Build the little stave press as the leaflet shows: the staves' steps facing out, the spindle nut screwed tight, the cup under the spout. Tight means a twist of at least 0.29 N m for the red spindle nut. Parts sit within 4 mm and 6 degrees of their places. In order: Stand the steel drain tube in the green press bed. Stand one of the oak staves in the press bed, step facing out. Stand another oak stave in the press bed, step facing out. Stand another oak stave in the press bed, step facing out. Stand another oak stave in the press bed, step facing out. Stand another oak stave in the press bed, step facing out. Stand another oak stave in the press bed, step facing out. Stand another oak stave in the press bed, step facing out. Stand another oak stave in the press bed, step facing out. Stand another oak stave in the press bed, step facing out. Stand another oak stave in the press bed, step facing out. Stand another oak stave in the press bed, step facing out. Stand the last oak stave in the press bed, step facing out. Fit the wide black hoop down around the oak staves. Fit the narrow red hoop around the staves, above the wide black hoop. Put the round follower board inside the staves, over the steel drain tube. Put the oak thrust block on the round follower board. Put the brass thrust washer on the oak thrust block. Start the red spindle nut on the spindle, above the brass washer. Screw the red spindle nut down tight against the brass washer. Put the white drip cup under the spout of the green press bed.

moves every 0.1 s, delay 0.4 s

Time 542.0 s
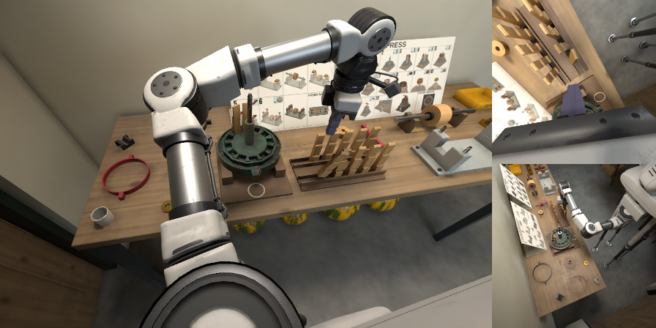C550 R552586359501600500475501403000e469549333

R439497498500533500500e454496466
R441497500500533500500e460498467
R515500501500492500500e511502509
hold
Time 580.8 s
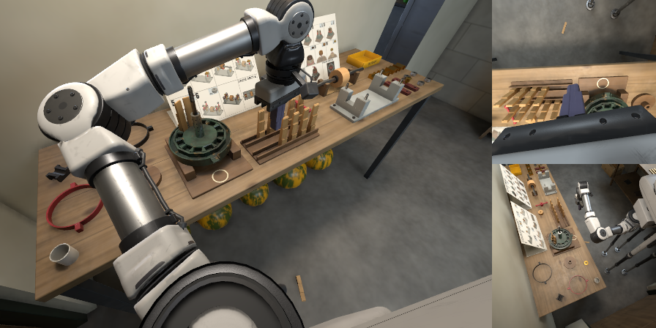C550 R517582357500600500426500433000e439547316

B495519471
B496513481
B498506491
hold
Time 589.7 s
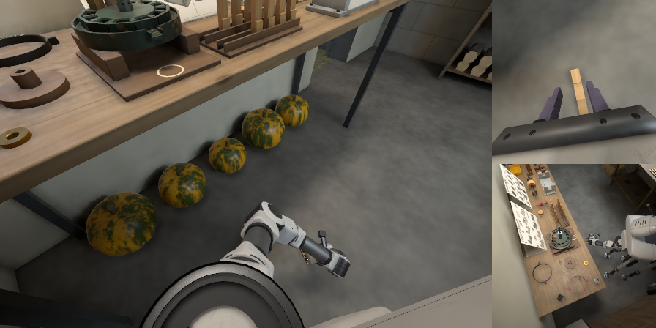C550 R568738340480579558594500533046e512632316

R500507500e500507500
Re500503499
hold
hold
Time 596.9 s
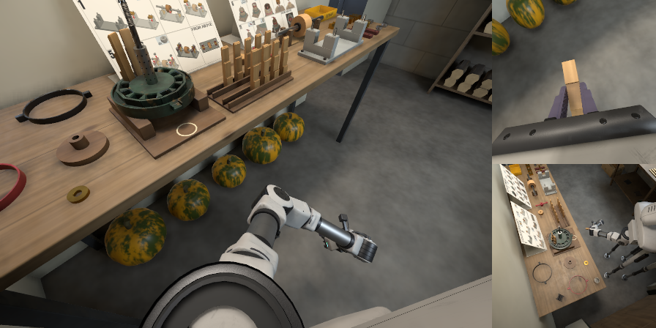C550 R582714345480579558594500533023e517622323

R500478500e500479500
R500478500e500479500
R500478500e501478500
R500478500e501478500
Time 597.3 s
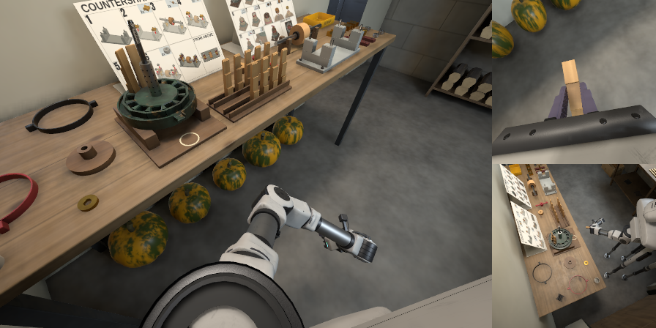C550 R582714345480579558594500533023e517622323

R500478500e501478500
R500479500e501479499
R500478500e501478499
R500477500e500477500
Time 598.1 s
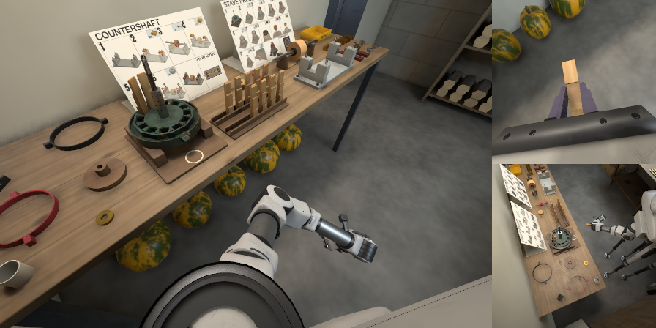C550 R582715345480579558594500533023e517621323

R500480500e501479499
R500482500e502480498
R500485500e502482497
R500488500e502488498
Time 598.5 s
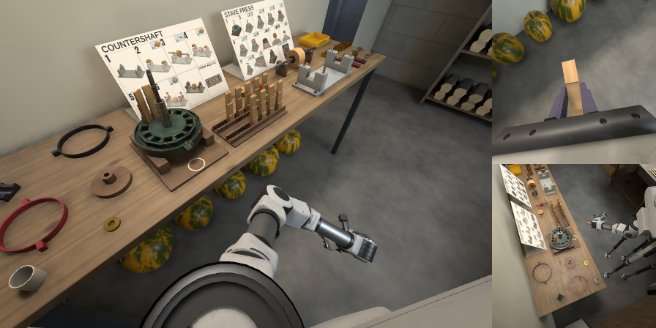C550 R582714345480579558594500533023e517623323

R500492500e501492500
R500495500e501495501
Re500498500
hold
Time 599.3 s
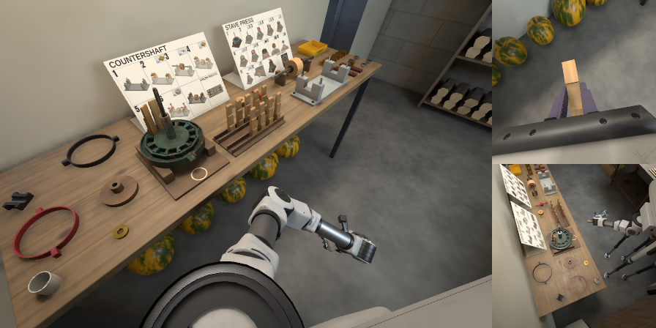C550 R582716345480579558594500533023e518623322

R506454506489520498500
R507444506485525498500
R508437508483528499500
R507435508483529501500
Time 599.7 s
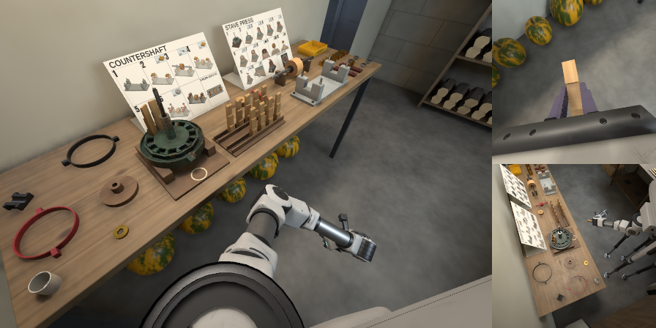C550 R582713346483581557596500528023e516622323

R506434507483530503500
R504434507483530504500
R499436508483530506500
R493438509483531508500
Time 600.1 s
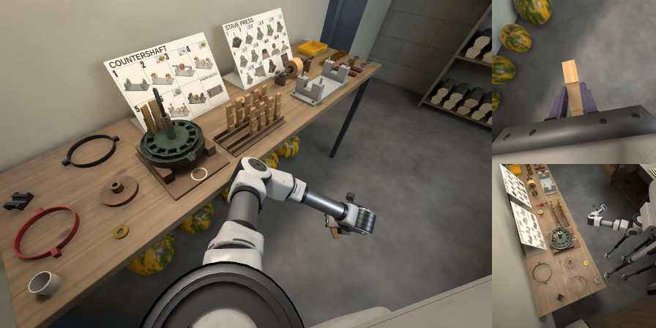C550 R585690348502591541600501493023e502606334

R485441510484532510500
R478445511486532512500
R471450513488531514500
R465453515489531515500
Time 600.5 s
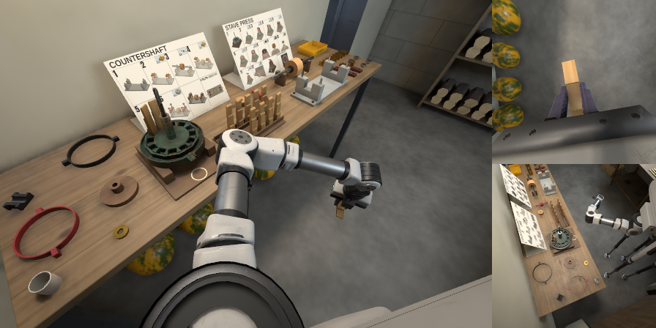C550 R586667351508598519590501457023e494588339

R457457516490531517500
R450461517492531518500
R444466520495531518500e492466496
R440469522496531519500e486462493
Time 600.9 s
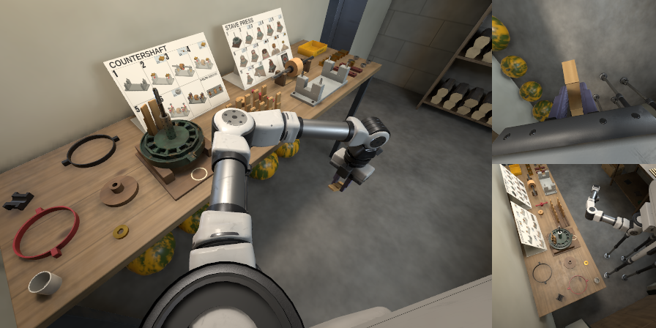C550 R577644355495600498562501422023e492574340

R437471523498531519500e481463491
R435473523500530519500
R435474524503530518500
R436474525504530517500
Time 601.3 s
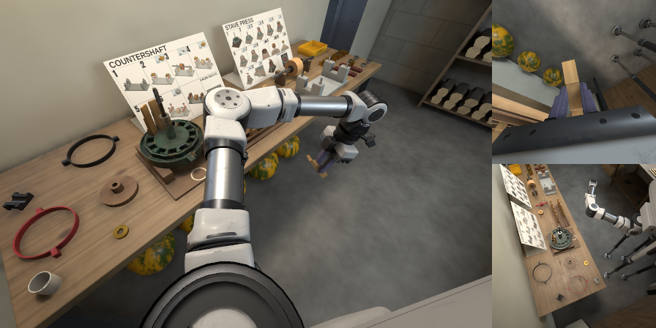C550 R557627361470595494522501402023e489561339

R437476528506528516500e459476481
R439479530507526515500e457481479
R441486533507522512500e456487478
R443493536506519509500e453502480
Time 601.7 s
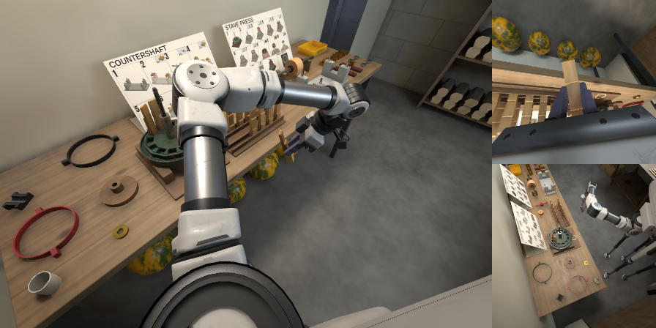C550 R531616371447584512479501402023e479547335

R445501539505514506500e455514483
R447507541504510504500e459523485
R449510541504508503500e466524487
R454513538504507503500e473521489
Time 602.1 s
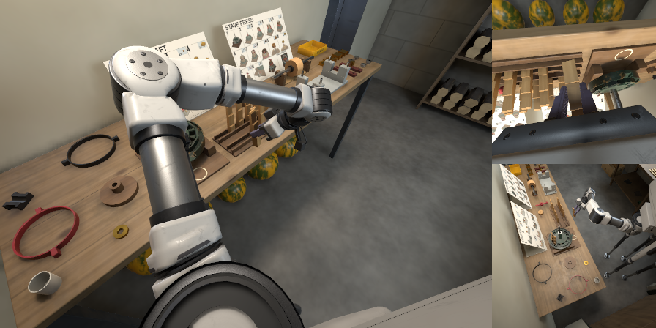C550 R503607385441569543442500419023e461539326

R467517527
R482521515501502501500
R494514507
R499506502
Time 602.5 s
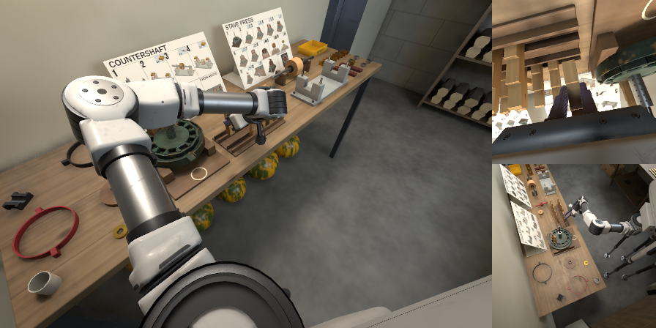C550 R480610401444562554430500428023e445546320

hold
hold
R500504501
R499508501501500501500
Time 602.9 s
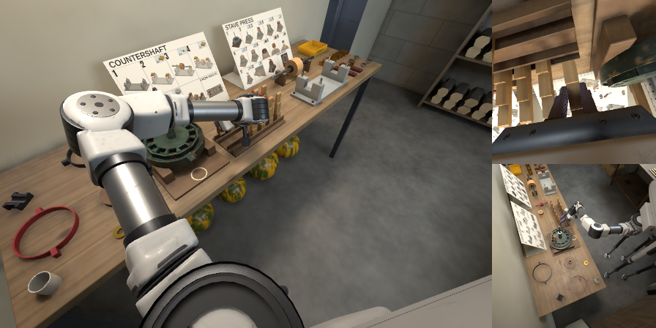C550 R473616407444561557428500430023e441551319

R499510501
R500510500
R500510500
R500513500
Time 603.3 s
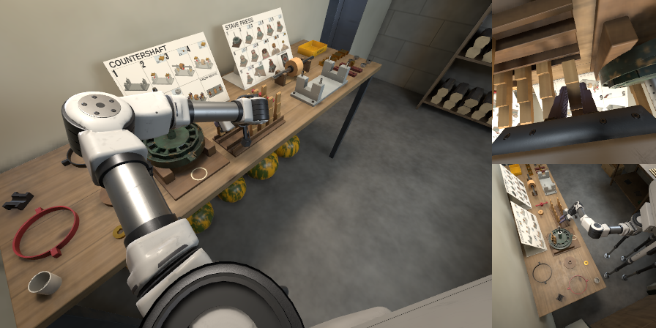C550 R473617407445561557428500430023e441552319

R501514500
R501508500
R500504499
hold
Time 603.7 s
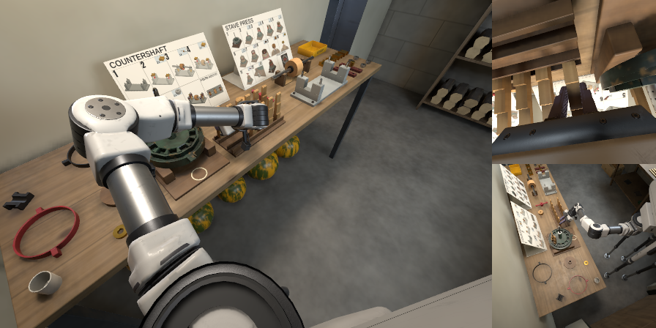C550 R473621407444559558428500430023e441554320

hold
R500501500499500500515
hold
hold
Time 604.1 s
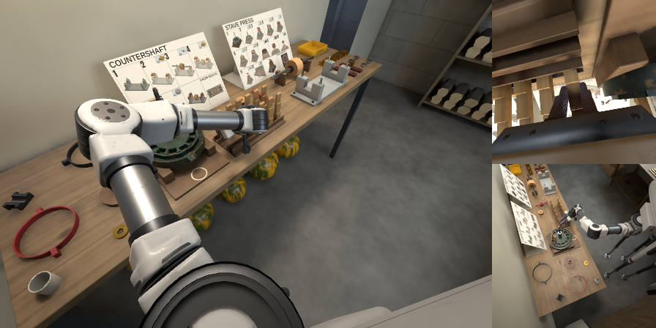C550 R473624407444559558428500430023e441556321

hold
hold
R500499500
R501498499
R505490494
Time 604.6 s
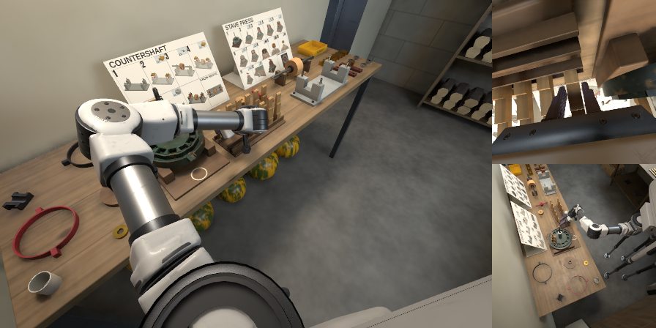C550 R473625407444560557428500430037e442556321

R510481489
R514474485499497499500
R515472484497493497500
R510474487494485493500
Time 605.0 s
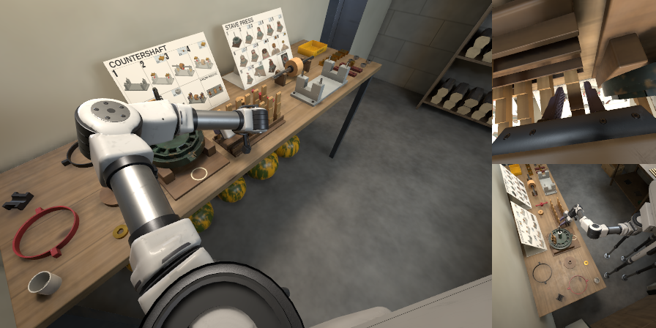C550 R473624407444560557428500430038e442556321

R502477492492477489484
R499480495491472487500
R499481496491471485500e513507511
R499482497493471484500e511506509
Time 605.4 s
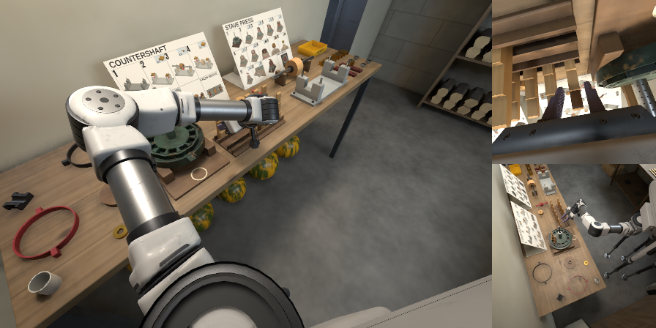C550 R478615402443562554431500427038e443550320

R498484498495471484500e511495505
R497486502497471484500e510493503
R496488504499471484500
R494492507501471483500e503501502
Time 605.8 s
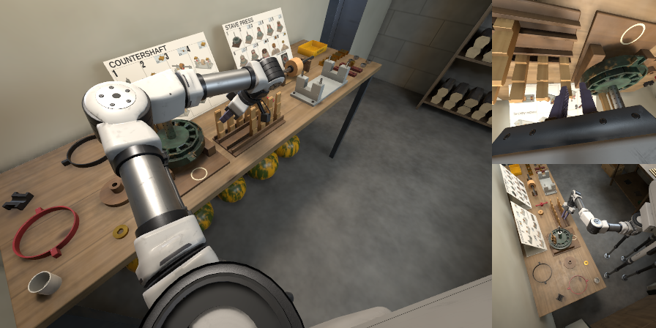C550 R479606399441577525462500408022e448550324

R493494510503471483500e501498500
R491495513505471484500e498500499
R490498515506471484500e494507499
R490502515507472485500
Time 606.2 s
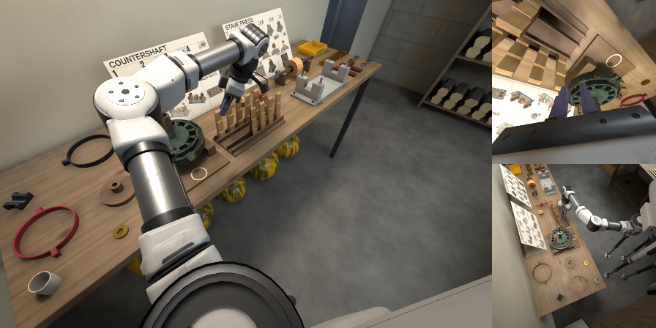C550 R478599399460592497508500400022e452549326

R492504514508474487500
R495506510508479490500
R498507506506486493500
R500505502503493497500
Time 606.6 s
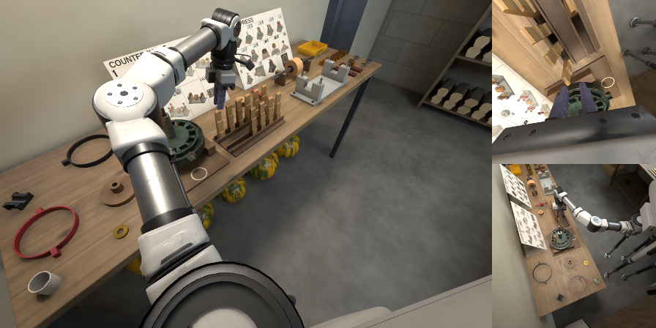C550 R474598405486599492548500412022e451550326

R500502501
hold
hold
R502506499
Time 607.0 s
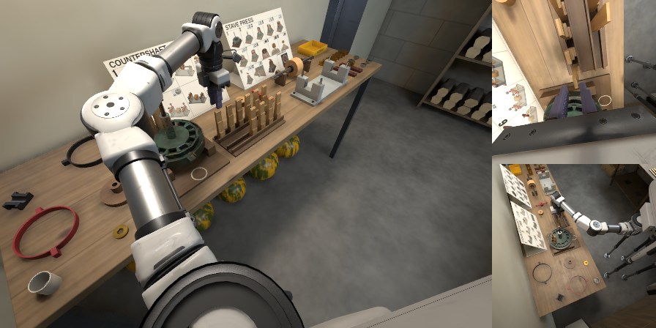C550 R473600408500600500570500428022e446554323

R503511498500501500500
R502516498500502500500
R501516499
R500514499
R500510500
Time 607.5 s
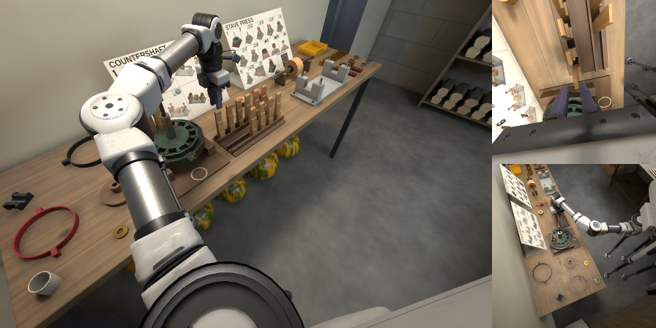C550 R473601408500600500570500429022e445554323

R500506500
R500502500
hold
R500499500500500499478
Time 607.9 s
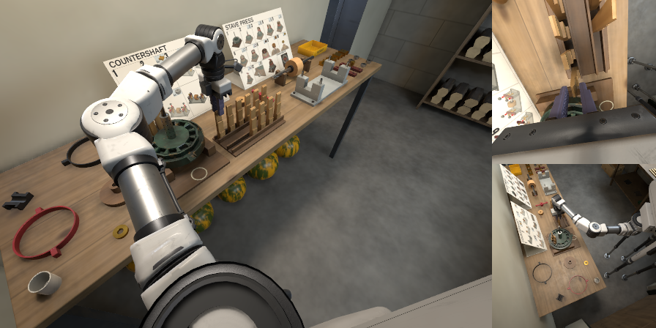C550 R473607408500600500569500427022e444557323

hold
hold
hold
hold
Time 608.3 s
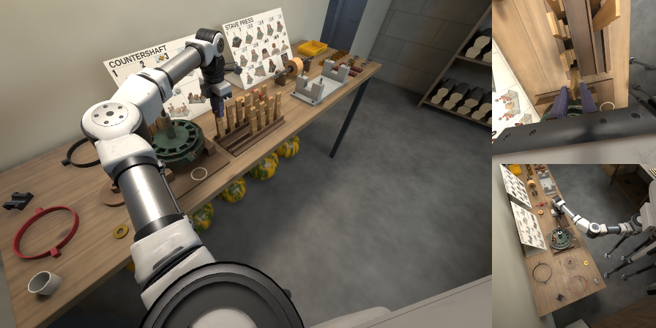C550 R473609408500600500569500427022e444558323

hold
hold
hold
R500494500
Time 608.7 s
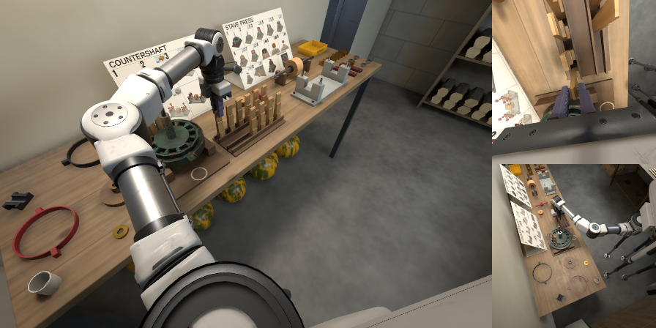C550 R473609408501600500569500427018e444558323

R500489500
R500485500
R500485500
R500486500
R500487500
